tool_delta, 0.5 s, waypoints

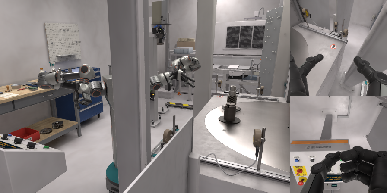R -422 416 1283, -18 89 -41, 92 0 -40, 0, tips 0 0 145, 23 11 108, 0 11 109, -23 11 108. L 212 316 1408, -10 45 -89, -99 0 11, 68, tips 0 44 145, 23 -101 130, 0 -42 147, -23 -102 129. Base. Camera 608, -1 27 96, 100 2 0

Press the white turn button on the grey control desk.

R349429605512500505500t500500500i500500500m500500500r500500500 L500500500500500500501t500500500i500499499m500500500r500500500
